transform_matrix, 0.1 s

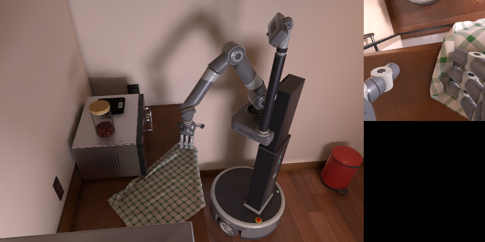R 326 378 949, 8 -12 -99, -51 85 -14, 79, tips 0 -52 175, 30 51 178, 0 50 178, -30 51 177. Camera -479 1373 2166, 50 -58 -64, -77 -64 -1
matrix: -0.854 -0.514 0.078 0.326 -0.520 0.846 -0.118 0.378 -0.006 -0.142 -0.990 0.949; gripper: 0.079; thumb: 0.000 -0.052 0.175; index: 0.030 0.051 0.178; middle: 0.000 0.050 0.178; ring: -0.030 0.051 0.177

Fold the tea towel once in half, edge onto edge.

matrix: -0.857 -0.510 0.069 0.325 -0.515 0.850 -0.115 0.380 0.000 -0.134 -0.991 0.957; thumb: 0.000 -0.053 0.176; index: 0.030 0.051 0.179; ring: -0.030 0.051 0.178
